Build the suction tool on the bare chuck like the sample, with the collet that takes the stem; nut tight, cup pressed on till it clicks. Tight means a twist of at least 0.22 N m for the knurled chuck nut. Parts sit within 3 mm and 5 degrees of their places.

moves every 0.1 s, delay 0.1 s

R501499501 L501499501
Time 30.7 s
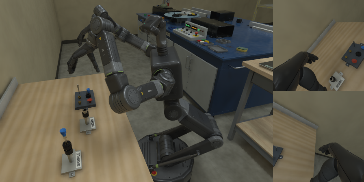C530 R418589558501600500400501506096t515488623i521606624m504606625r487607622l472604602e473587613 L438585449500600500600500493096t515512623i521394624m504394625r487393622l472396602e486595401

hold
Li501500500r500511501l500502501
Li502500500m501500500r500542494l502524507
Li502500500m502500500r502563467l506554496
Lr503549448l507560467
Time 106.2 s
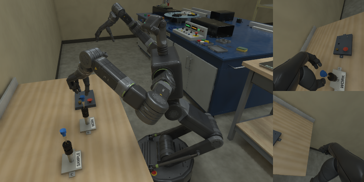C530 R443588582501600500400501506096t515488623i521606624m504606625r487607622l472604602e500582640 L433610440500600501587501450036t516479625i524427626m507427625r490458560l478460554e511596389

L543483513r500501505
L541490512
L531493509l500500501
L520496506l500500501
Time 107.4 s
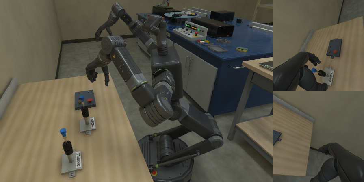C530 R443588582501600500400501506096t515488623i521606624m504606625r487607622l472604602e500582640 L454599446500600501587501450063t515492625i523414626m507414625r490460566l478461559e515598387

hold
hold
hold
hold
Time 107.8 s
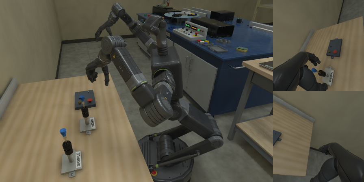C530 R443588582501600500400501506096t515488623i521606624m504606625r487607622l472604602e500582640 L454599446500600501587501450063t515492625i523414626m507414625r490460566l478461559e515598387

done
